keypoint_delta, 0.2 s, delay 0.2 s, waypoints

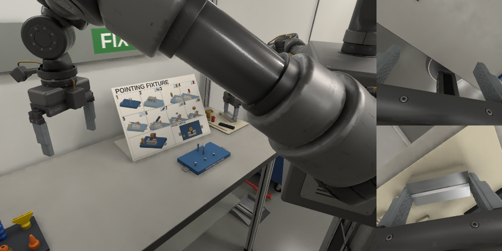R 251 539 1198, 0 100 0, 40 0 -91, 80. L -247 273 461, 0 100 0, 38 0 93, 110. Base. Camera 575, 2 46 89, 100 -4 0

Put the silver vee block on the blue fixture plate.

R488455468512500495488501508 L500500500 B500500500
